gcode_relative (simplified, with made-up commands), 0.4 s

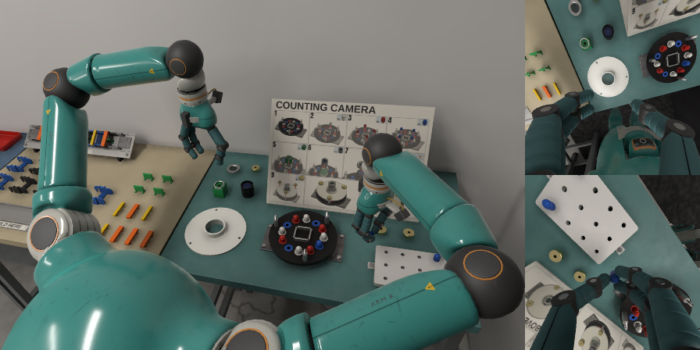R 528 -232 94, 1 -1 -100, -94 35 -1, 4, tips 0 -11 145, 12 11 146, -12 9 147. L 416 141 261, 0 0 -100, 0 -100 0, 52, tips 0 35 146, 12 -34 147, -12 -34 147. Base. Camera -59 -406 789, 59 48 -65, 57 -82 -9

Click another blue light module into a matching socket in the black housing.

T1 G91 G1 X-53.7 Y95.0 Z-0.6 A0.1 B0.1 C-4.6 S0.0
T2 G91 G1 X0.0 Y0.0 Z0.0 A0.0 B0.0 C0.0 S51.9
